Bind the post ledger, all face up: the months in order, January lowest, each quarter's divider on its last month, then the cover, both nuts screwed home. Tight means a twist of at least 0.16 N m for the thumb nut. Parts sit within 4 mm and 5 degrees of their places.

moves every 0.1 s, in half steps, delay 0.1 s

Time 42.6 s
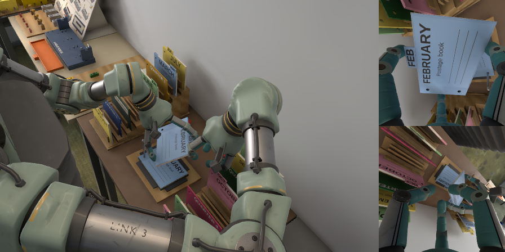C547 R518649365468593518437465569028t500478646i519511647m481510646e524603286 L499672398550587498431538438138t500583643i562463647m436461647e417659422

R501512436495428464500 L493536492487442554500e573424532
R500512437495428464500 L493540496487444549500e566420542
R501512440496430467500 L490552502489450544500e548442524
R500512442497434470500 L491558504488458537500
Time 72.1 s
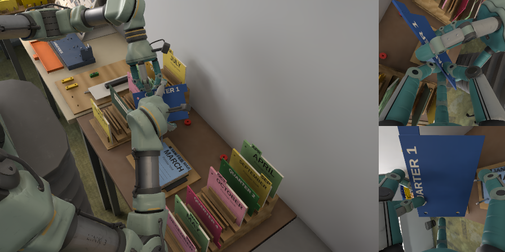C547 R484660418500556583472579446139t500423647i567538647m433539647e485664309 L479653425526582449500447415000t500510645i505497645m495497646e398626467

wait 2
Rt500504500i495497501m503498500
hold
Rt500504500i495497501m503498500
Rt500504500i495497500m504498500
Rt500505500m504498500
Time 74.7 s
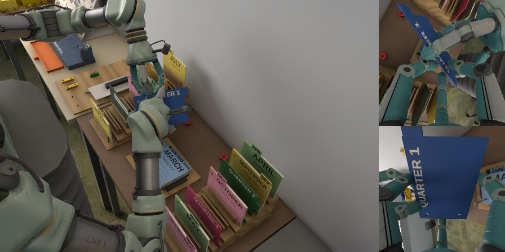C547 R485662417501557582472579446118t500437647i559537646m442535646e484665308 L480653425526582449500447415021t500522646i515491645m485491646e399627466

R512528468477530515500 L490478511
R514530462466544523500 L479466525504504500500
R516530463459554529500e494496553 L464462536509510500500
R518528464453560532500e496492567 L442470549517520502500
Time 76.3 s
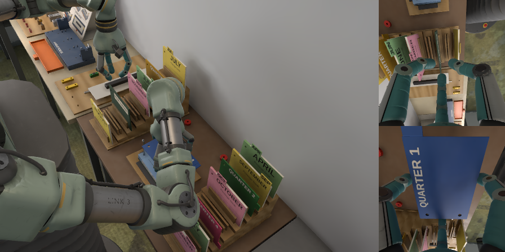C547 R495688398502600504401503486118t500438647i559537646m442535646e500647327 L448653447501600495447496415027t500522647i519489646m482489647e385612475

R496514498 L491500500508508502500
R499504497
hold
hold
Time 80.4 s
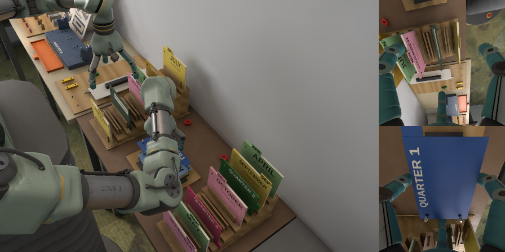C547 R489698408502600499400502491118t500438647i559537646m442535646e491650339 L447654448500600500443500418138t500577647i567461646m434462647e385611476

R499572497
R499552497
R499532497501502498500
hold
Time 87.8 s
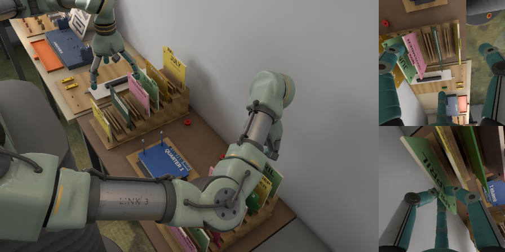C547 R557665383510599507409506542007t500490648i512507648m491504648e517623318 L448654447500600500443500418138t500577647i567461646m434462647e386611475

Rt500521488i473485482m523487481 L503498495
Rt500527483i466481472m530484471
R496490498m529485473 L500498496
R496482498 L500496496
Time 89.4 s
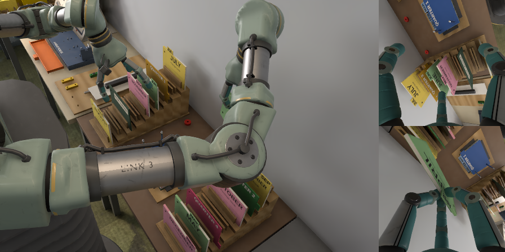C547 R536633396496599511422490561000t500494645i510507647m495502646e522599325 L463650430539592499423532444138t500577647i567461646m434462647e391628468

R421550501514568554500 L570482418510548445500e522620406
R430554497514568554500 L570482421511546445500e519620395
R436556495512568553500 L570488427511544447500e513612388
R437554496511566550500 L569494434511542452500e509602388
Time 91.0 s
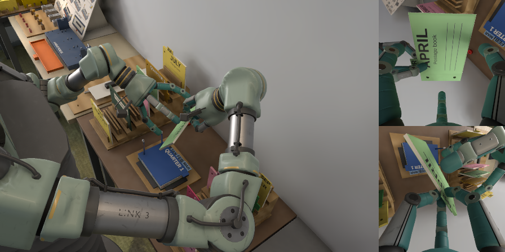C547 R511650398461582542500455589000t500494645i510507647m495502646e520621307 L497655404580553471443582493138t500577647i567461646m434462646e395666429

hold
R497496501
R495496502 L497496501
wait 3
R498498499
L496498500
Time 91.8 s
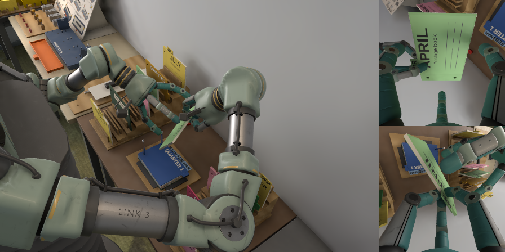C547 R511650398461582542500455589000t500494645i510507647m495502646e520621308 L497654404580553471443582493138t500577647i567461646m434462646e395666429

hold
L501500498500504500500
L511506496498508499500
L521512493498510499500
L529518490498510499500e521502486
L532520489
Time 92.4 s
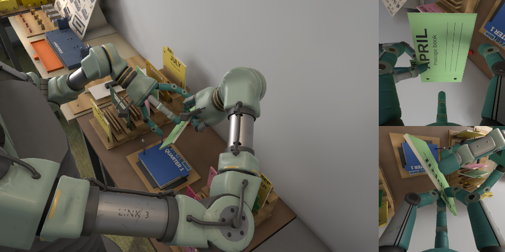C547 R511650398461582542500455589000t500494645i510507647m495502646e520621308 L499655404579553469443582494138t500577647i567461646m434462646e396666429

L528518489
L519512489501502498500
hold
hold
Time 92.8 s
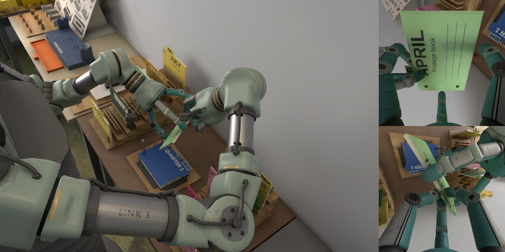C547 R511650398461582542500455589000t500494645i510507647m495502646e520621308 L503659402578552466443582495138t500577647i567461646m434462646e399666426

L498498499
hold
hold
Lt500494501i492505502m504502500
hold
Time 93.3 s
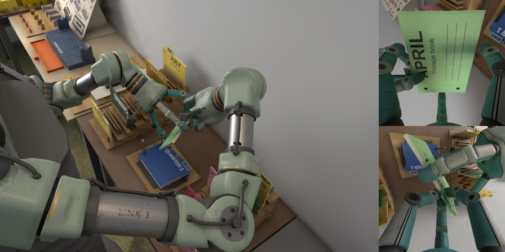C547 R511650398461582542500455589000t500494645i510507647m495502646e520621308 L504659402578552466443582496138t500577647i567461646m434462647e399667426

Lt500494501i493504501m504502500
Lt500495500i495503500m504502500
Lt500496500i495503500
Lt500496500i495503500
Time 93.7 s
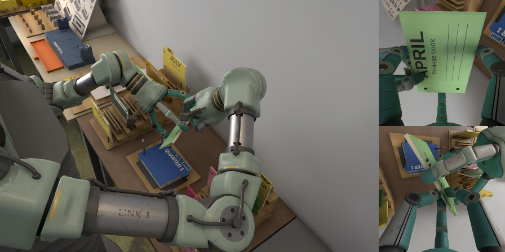C547 R511650398461582542500455589000t500494645i510507647m495502646e520621308 L504659402578552466443582496123t500569648i559466648m439465647e399667426

Lt500495500i494504500m502501500
Lt500494500i493504500m503502500
Lt500493500m504503500
Lt500491501m504503501
Lt500489501m505504502
Lt500486501m506504502
hold
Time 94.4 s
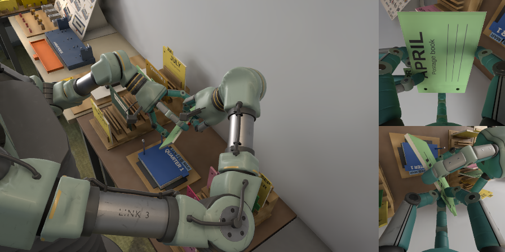C547 R511650398461582542500455589000t500494645i510507647m495502646e520621308 L504659402578552466443582496120t500567647i558465647m439465646e399667426

hold
Lt500493500m501501500e499490520
Lt500492500m501502500e496476549
Le493458577
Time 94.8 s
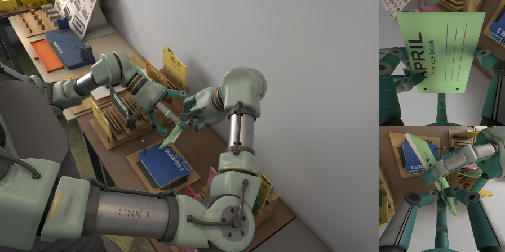C547 R511650398461582542500455589000t500494645i510507647m495502646e520621308 L504659402578552466443582496120t500566647i558464646m439464646e399667426

Lm503504500e492446592
L497496501m504505501e493438595
Li494505501m505505501e497432592
Le499428587
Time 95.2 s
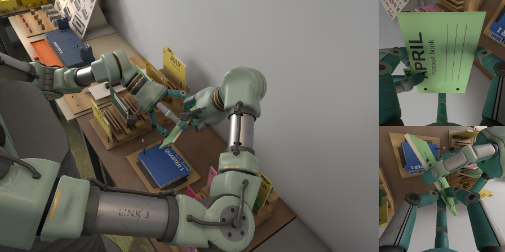C547 R511650398461582542500455589000t500494645i510507647m495502646e520621308 L504659402578552467443582496120t500566646i558465646m439466646e397660438

Le504426582
Rt500520487i472482478m525486478 Le507424575
R496498500t500509496i487492493m512494493
R496500500t500499500i501500500m499500500 L496498500
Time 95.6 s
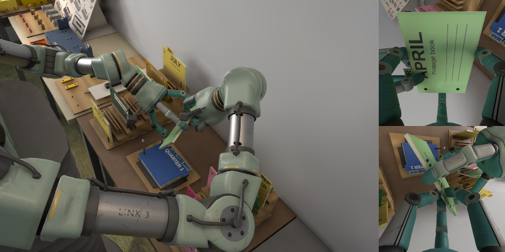C547 R511650398461582542500455589001t500494645i510507647m495502646e520621308 L504659402579552467443582496120t500566646i558465646m439466646e397650450

Rt500498500i501501500m499501500 L496498500
R495502502t500497499i502501499m498501499 L496500500
Rt500497499i502501499m497502499 L496500500
Rt500490500i509504499m489507500 L495502502
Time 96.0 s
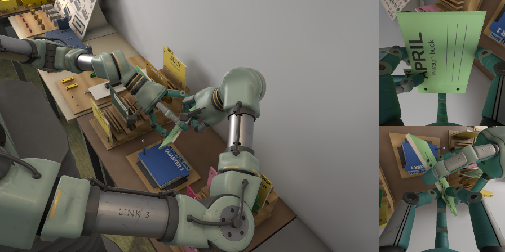C547 R511650398461582542500455589007t500491645i513509647m492504646e520622308 L504659402579552466444582496120t500566646i557465646m439466646e398646454

R499496497t500489502i510504500m487509501 L494506504499500502500
R503488495t500491501i505502500m491506501 L490512506498498504500
R509476482501498498500t500495501i500499500 L486520506497490510500
R514466467500494496500 L482526505495480520500
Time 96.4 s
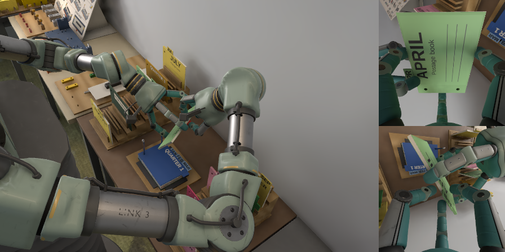C547 R511650398461582542500455589028t500480646i521513647m481511646e520622308 L503661403578553466443582495120t500566646i557465646m439466646e397646454

R517466439496484489500 L482528496491466531500
R517474412494472481500 L486526488490454542500
R513490384492460471500 L487526482489444548500
R510504367491450464500 L489526481489440553500
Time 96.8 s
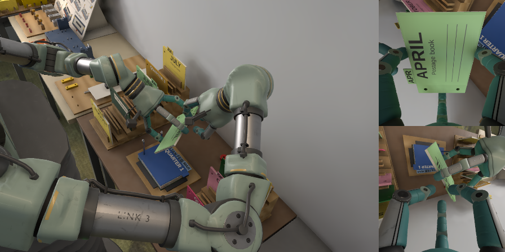C547 R514646389463585537490456589028t500478646i519511646m481511646e521617303 L501666403573564477432571481120t500566646i557465646m439466646e398648452

R505518360490444462500e498488414 L489526481489438555500
R501528364489440459500e493496420 L488528483488438556500
R493540383489440459500 L488528483488438556500
R486552406487438458500 L487528485488438556500
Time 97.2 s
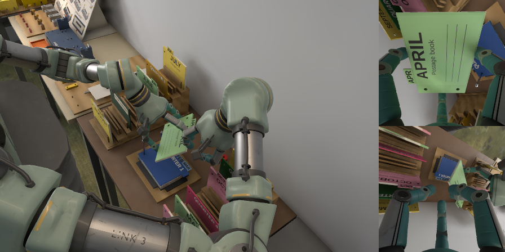C547 R516649368472593524457466584028t500478646i519511646m481511646e522614289 L499671400557582493425548454120t500566646i557465646m439466646e411648445

R479564429487440458500 L489528486488438556500
R474570445487440458500 L489530486488438556500
R472576453489442459500 L490532488489438555500
R473578455489442459500 L489538490490442551500
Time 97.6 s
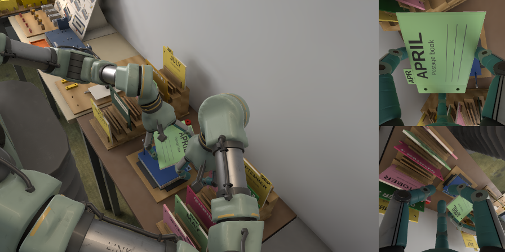C547 R514659356488599511427483567028t500478646i519511646m481511646e520617282 L497676398531595502433523429120t500566646i557465646m439466646e424643439

R475582461491450464500e470564485 L489548495491448545500
R479582470492460471500e464570487 L489558499492456538500
R485572481495474479500 L492558503494468530500
R489558490 L494548504495478520500
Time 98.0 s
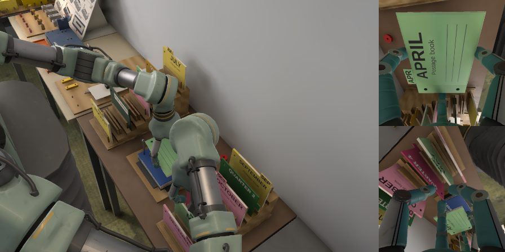C547 R511672350504600506411501546028t500478646i519511646m481511646e515626279 L495684397507600502452506413120t500566646i557465646m439466646e432638434

R493536496 L496530503496486512500
R494520499
R496506500500498500500
hold
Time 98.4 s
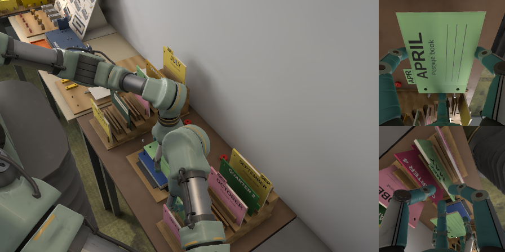C547 R510678350507600505409505542028t500478646i519511646m481511646e512632278 L495690398500600501459501409120t500566646i557465646m439466646e433639431

L496498500
hold
hold
R497508501 L490498511
R497520501 L483498521500502500500
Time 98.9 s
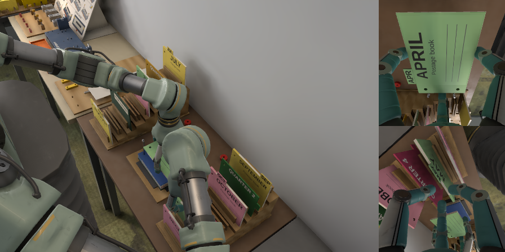C547 R510678350507600505409504541028t500478646i519511646m481511646e512632278 L495690398500600501459501409120t500566646i557465646m439466646e433639431

R497536501 L471498535
R497546501 L465498543
R497544501 L465496543500502500500
R497538501 L468498538
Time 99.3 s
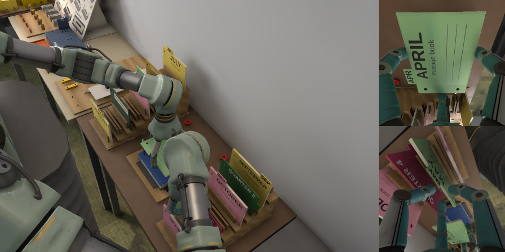C547 R510684350507600505409504541028t500478646i519511646m481511646e510635278 L491690402500600501458501409120t500566646i557465646m439466646e430639435

R497524501 L478498527500502500500
L485500517
L491500509
L494502504
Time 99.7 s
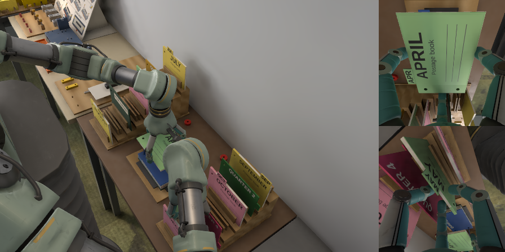C547 R510688350507600505409504541028t500478646i519511646m481511646e507638277 L488690407500600501457501410120t500566646i557465646m439466646e427640439

L497502501
L497504501
L497504501
hold
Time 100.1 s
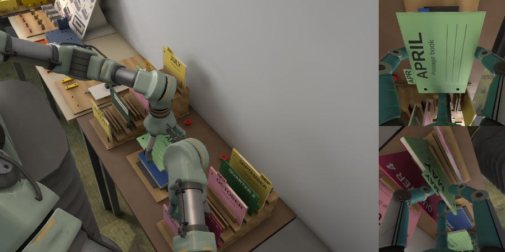C547 R511688350507600505409504541028t500478646i519511646m481511646e507638277 L488691407499600501457501410120t500566646i557465646m439466646e426640439

hold
L498500499
hold
hold
L496496500
